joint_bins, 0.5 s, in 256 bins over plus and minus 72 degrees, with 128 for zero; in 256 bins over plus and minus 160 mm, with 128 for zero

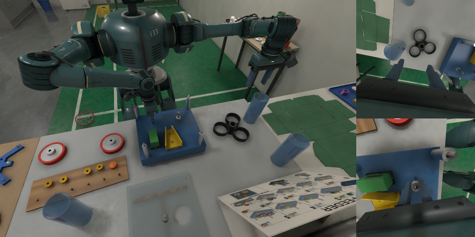R joints 105 17 -113 122 -87 67 9, 308 -28 118, 0 0 -100, -100 -5 0, 21. L joints 105 73 -85 98 98 -109 22, 417 412 292, 0 0 -100, -7 -100 0, 60. Torso joints 356. Base. Camera 826 -76 693, -62 22 -76, 32 95 1

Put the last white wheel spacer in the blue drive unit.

125 126 123 126 123 124 129 0 128 128 128 128 128 128 128 138 129 128 128 128
